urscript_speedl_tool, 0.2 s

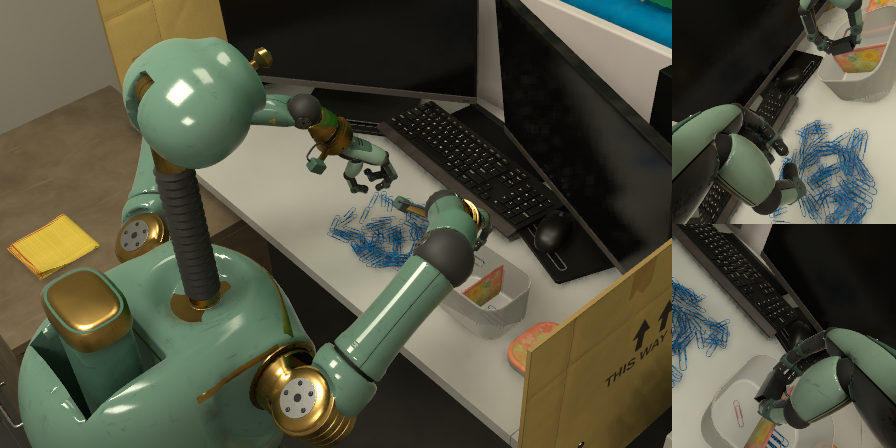R 130 1018 1059, -12 99 12, 72 1 69, 27, tips 12 20 104, 18 60 105, 3 60 105. L -13 987 1179, 0 100 0, -98 0 -20, 4, tips 15 -28 91, 15 -51 92, 6 -36 62. Camera 1888, -5 67 74, 100 8 0

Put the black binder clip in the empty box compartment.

speedl(in_tool([0.057, 0.031, -0.005, -0.09, 0.00, 0.27]), a=5) # right
rq_move(215) # right
set_thumb([0.000, 0.000, 0.000]) # right
set_index([0.000, 0.000, 0.000]) # right
set_middle([0.000, 0.000, 0.000]) # right
speedl(in_tool([-0.001, 0.000, 0.000, 0.00, 0.00, 0.00]), a=5) # left
rq_move(244) # left
set_thumb([0.000, 0.000, 0.000]) # left
set_index([0.000, 0.000, 0.000]) # left
set_middle([0.000, 0.000, 0.000]) # left
